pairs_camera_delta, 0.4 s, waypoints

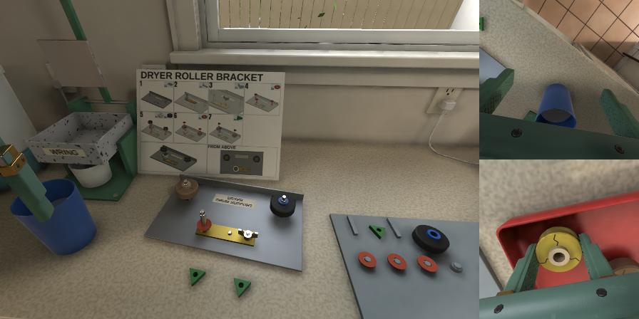R 776 199 415, 0 81 59, 100 4 -4, 50. L -293 70 249, 0 81 59, -95 18 -25, 110. Base. Head -18 36. Camera 1329, 0 -81 -59

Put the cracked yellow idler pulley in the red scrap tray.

R: position x=+0 y=+0 z=+0 grip=+15 | L: position x=+0 y=+0 z=+0
